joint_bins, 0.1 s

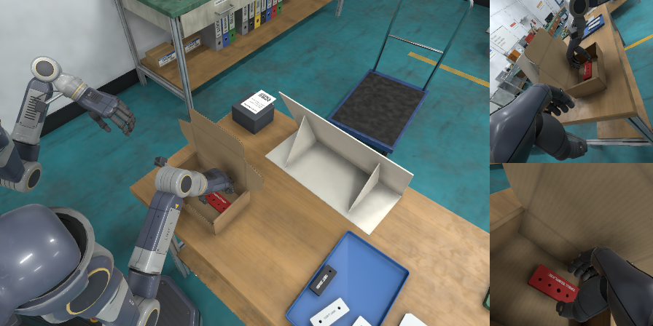R joints -14 5 -14 106 -15 -76 25, 450 -66 902, 2 1 -100, 100 3 2, 52, tips 15 14 125, 21 80 125, 4 81 125, -12 81 122, -28 83 109. L joints 83 24 -52 115 73 -108 -59, 359 255 1016, 14 -12 -98, -43 89 -17, 60, tips 15 -9 125, 21 -84 125, 4 -84 126, -12 -85 122, -27 -87 109. Torso joints 660. Base. Camera 150 -492 1708, 44 43 -79, 69 -72 0

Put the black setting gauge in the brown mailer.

130 131 130 139 131 115 122 140 128 127 128 128 129 128 128 129 128 128 129 128 128 129 128 128 128 128 128 128 128 128 159 128 128 128 128 128 128 128 128 128 128 128 128 128 128 128 128 128 128 128
